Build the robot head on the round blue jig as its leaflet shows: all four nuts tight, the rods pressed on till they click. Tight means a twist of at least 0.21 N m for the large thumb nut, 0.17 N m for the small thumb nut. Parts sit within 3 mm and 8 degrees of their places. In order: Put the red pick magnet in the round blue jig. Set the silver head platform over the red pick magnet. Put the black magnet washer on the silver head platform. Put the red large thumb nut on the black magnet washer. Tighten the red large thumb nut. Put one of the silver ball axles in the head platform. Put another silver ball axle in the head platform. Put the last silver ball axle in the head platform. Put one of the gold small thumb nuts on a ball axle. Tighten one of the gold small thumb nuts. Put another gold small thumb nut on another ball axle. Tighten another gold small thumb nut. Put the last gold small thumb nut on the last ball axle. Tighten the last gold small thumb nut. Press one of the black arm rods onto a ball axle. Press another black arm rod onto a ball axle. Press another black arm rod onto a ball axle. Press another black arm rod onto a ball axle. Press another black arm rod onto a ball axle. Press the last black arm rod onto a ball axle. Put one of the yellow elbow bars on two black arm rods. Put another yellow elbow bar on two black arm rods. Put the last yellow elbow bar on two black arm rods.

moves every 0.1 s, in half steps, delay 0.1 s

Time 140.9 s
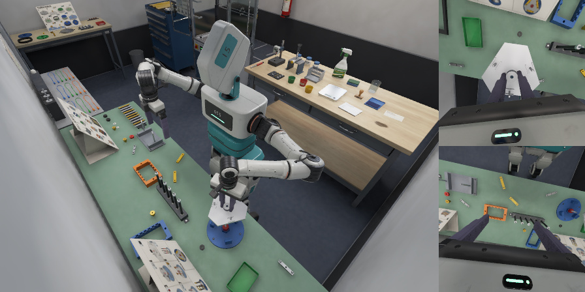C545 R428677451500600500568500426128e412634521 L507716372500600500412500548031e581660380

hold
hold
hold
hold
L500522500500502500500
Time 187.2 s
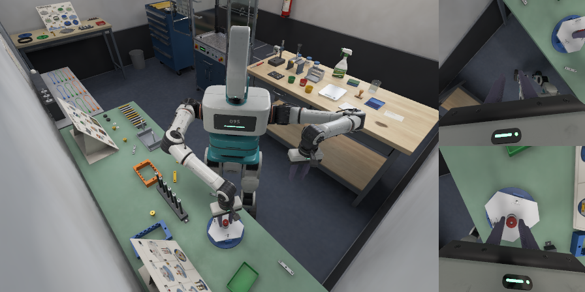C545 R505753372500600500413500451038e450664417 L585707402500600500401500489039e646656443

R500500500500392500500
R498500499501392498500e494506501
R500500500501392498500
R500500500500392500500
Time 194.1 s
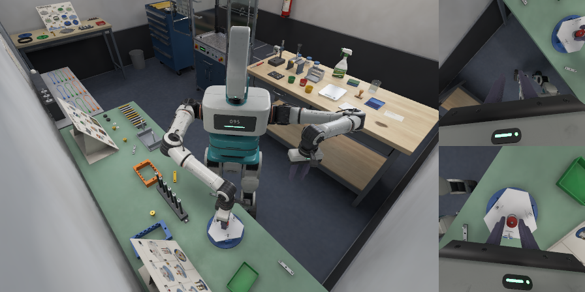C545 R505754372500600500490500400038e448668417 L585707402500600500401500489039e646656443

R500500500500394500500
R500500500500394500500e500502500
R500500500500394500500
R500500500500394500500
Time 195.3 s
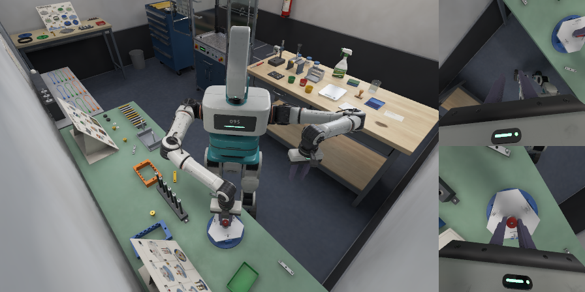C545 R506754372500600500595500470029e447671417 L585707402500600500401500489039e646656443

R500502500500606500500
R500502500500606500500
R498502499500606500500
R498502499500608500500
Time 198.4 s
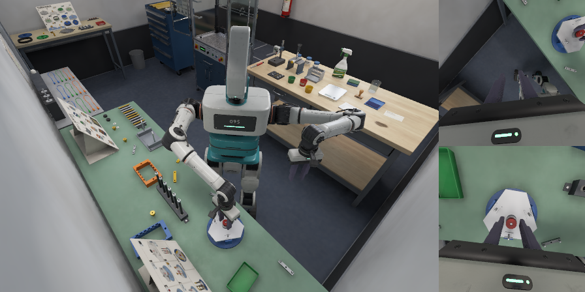C545 R505754372500600500436500576043e452658418 L585707402500600500401500489039e646656443

R474428518500502500500
R451426536502504501500
R430432548502506501500
R419442557500508500500
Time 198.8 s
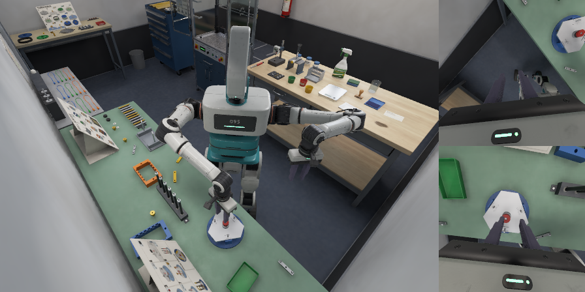C545 R498738377500600500437500578043e440647424 L585707402500600500401500489039e646656443

R411448561500510500500
R409452565502510501500
R407456566503510502500e418468572
R407458566504510501500e421476578
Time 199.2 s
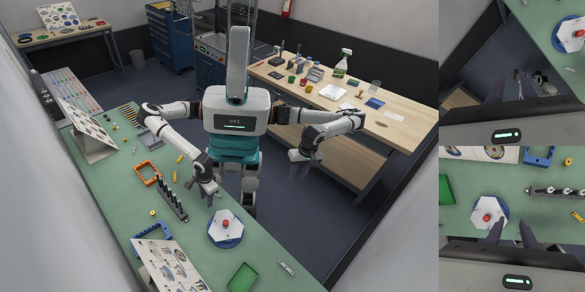C545 R479727390500600499443501582043e420638439 L585707402500600500401500489039e646656443

R409456565503508500500
R409456565502508501500
R409458565503510502500
R411460564503508502500e429532584
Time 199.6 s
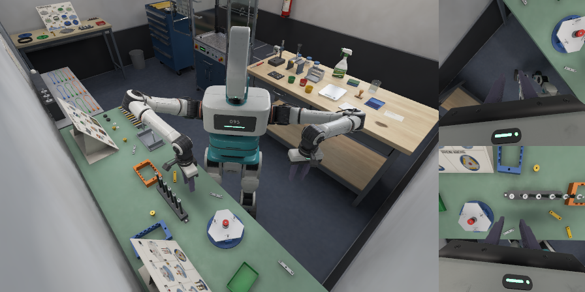C545 R459717404501600499449501586043e403638458 L585707402500600500401500489039e646656443

R418462559502506501500e436544577
R426468550502506501500e452536569
R443474540
R459482529503502502500
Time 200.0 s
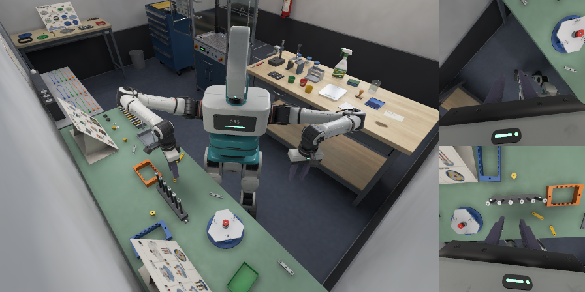C545 R441709417501600499453501588043e391646474 L585707402500600500401500489039e646656443

R477490515
hold
hold
hold
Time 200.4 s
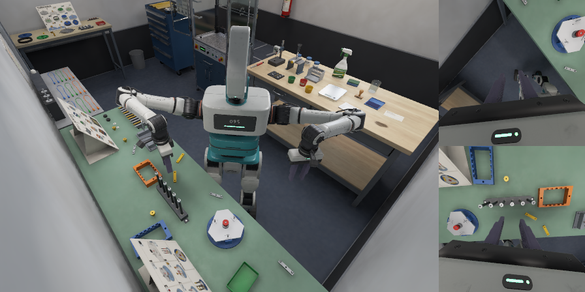C545 R438708419500600500453500589043e390648476 L585707402500600500401500489039e646656443

B499500497
B494500489
B488500478
R499498504 B482501467
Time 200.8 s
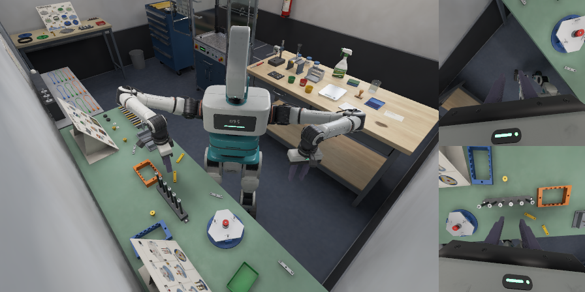C545 R437708422500600501456499590043e390647483 L583708402500600500400500492039e644656442

L499498502 B476501456
R499500502 B471501447
L499500502 B467502439
R499500504500502500500 B464502433
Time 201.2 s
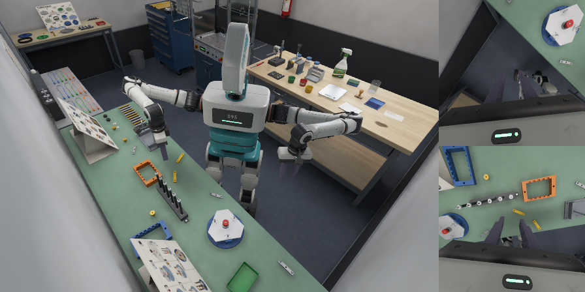C545 R429708446500600500469500595043e391648516 L571707405500600500400500506039e636656435

L500500500 B462503427
B460503424
B459503423
B459503423
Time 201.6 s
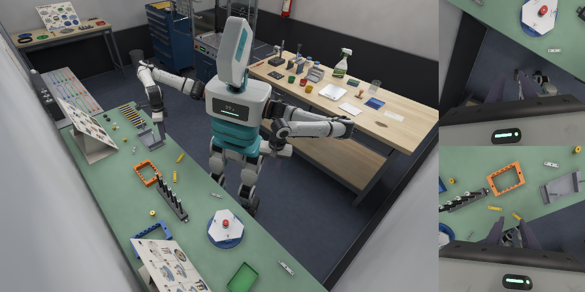C545 R423708485500600500492500600043e402648562 L552707413500600500404500528039e622656428

B460503425
L500500500 B462502429
B465502435
B469502441
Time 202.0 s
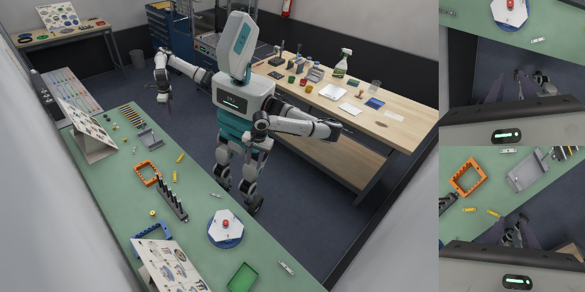C545 R427708525500600500514500599043e423648603 L536707426500600500413500549039e608656424

R500500497 B474502450
B479501460
L501502498 B484500470
B490500481
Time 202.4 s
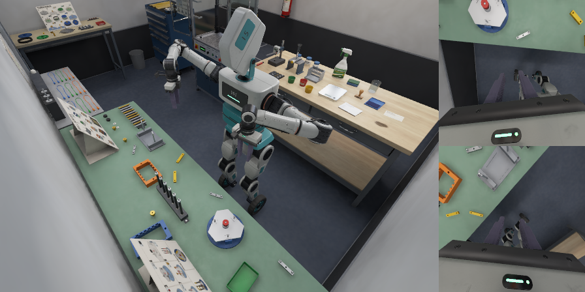C545 R434708550500600500529500596043e439648624 L527707436500600500421500561039e599656423

R500500497 L501500498 B496500492
B503500493
B509500485
B516499472
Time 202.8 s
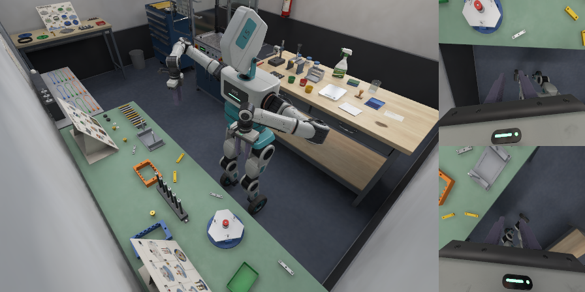C545 R434707552500600500531500595043e441647627 L525707436500600500423500563039e595656421

B521499461
B526499451
R499502502 B531499442
L497500500 B535498435
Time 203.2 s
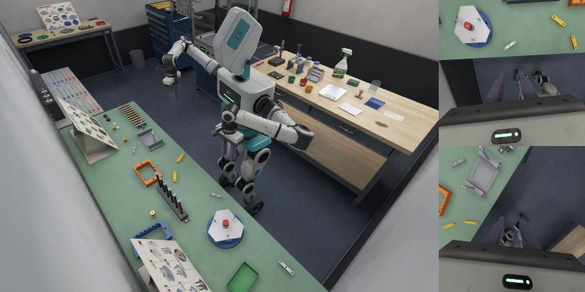C545 R427708562500600500543500590043e444648636 L502707435500600500431500573039e567656409

B538497429
R499500502 B540497425
B541497423
B542497423
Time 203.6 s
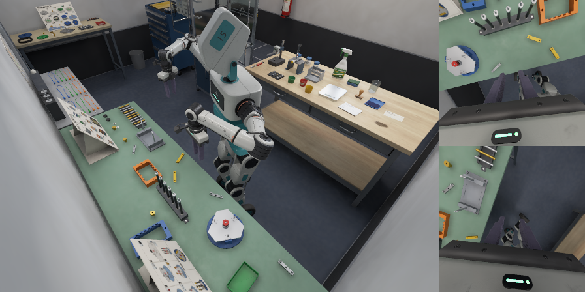C545 R418708579500600500562500578043e452648648 L463707439500600500449500586039e520656400

B541497424
B539497427
B536498433
B533498439
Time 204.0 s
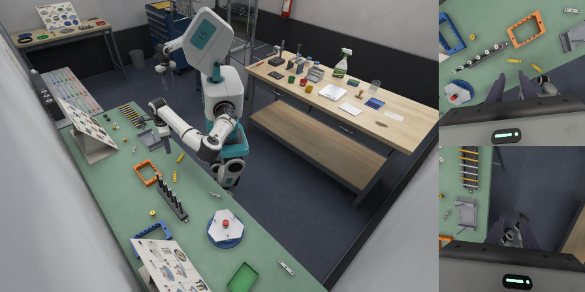C545 R413708599500600500578500562043e461648658 L425707452500600500470500595039e473656401

B528498447
R500500500 B523499456
L503500500 B518500467
B512500478
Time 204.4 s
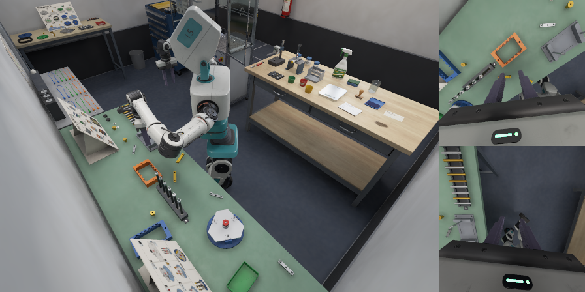C545 R413708613500600500587500550043e468648663 L402707466500600500485500599039e444656407

R500500497 B506500489
R500500497500498500500 L502498497
hold
L500500500
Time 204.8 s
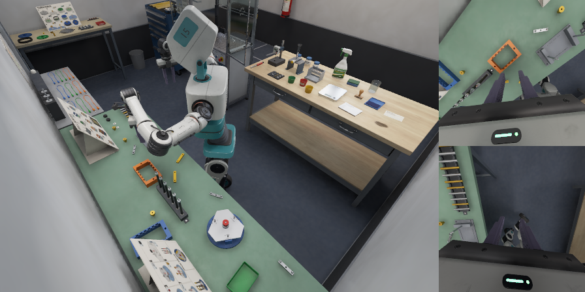C545 R413708615500600500588500548043e469648664 L398707468500600500488500599039e441656408

hold
hold
hold
hold
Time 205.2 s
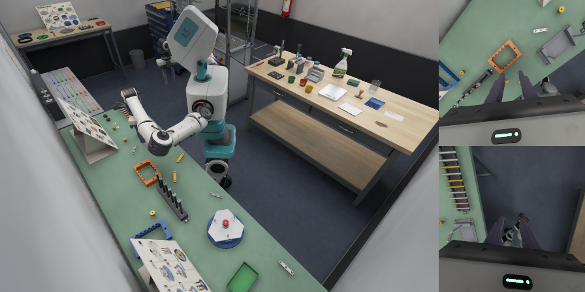C545 R413708615500600500588500548043e469648664 L398707468500600500488500599039e440656408

L485516514500490500489
L470534530500476500500
L455552544500460500500
L446562554500448500500
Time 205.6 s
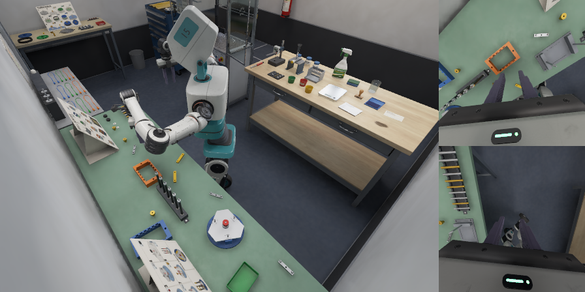C545 R413708615500600500588500548043e469647664 L393714474500600500471500596039e434655412

L442566559502438501500
L442566559500432503500e442496552
L442566559500428503500e444498556
L442566559502426501500e445506559
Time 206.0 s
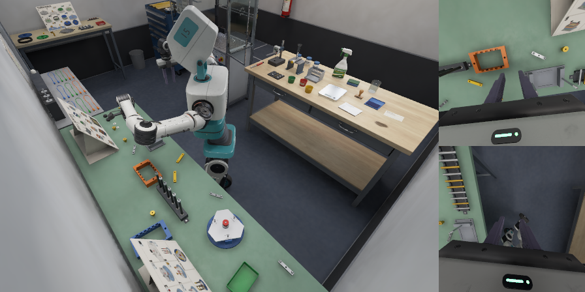C545 R413708615500600500588500548043e469648664 L380729487501600499428501570027e420654425

L442566559503426502500e448512561
L442566557500428503500
L443568555500432503500
L446568554502436504500
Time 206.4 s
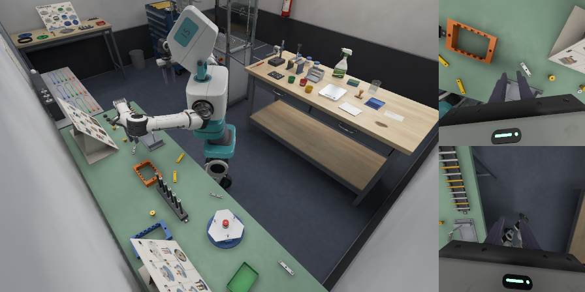C545 R413708615500600500588500548043e469648664 L368743499501600499403501523028e409658440

L454564546502448504500
L464556536502460501500
L476546522502472501500
L486534512500484503500
